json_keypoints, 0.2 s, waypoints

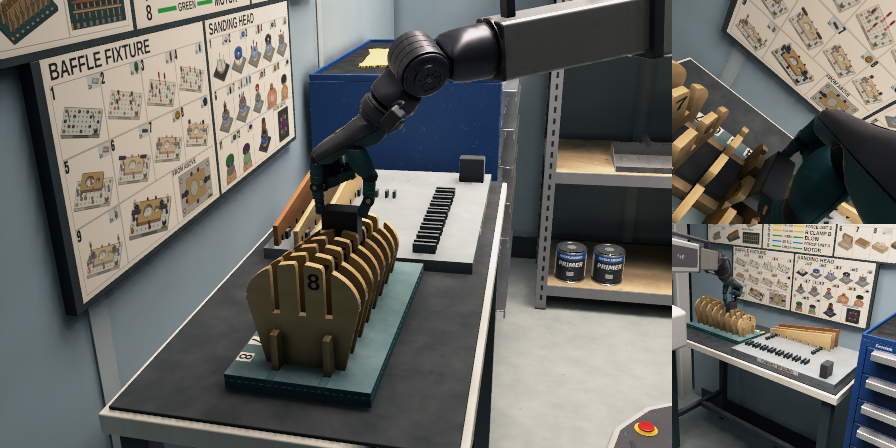R 780 252 171, -1 0 -100, 99 -13 -1, 26, tips 16 13 122, 15 77 123, 7 32 70, -8 29 64, -17 31 57. Base. Camera 625 1204 518, 16 -92 -36, -99 -15 -4
{"arm": {"points": [780.7, 250.9, 291.0, 757.2, 254.6, 171.2, 802.8, 248.5, 170.9], "thumb": [16.0, 13.5, 122.2], "index": [14.9, 76.6, 123.0], "middle": [6.7, 32.4, 69.9], "ring": [-8.0, 28.6, 64.4], "little": [-17.1, 31.2, 56.5]}, "base": [0.0, 0.0, 0.000]}

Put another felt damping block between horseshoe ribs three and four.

{"arm": {"points": [780.7, 250.9, 273.9, 764.8, 253.6, 154.0, 795.4, 249.5, 153.8], "thumb": [16.4, 28.8, 119.2], "index": [16.6, 59.8, 121.1], "middle": [6.7, 32.0, 70.2], "ring": [-8.1, 28.7, 62.9], "little": [-16.7, 31.2, 57.2]}, "base": [0.1, 0.0, 0.000]}
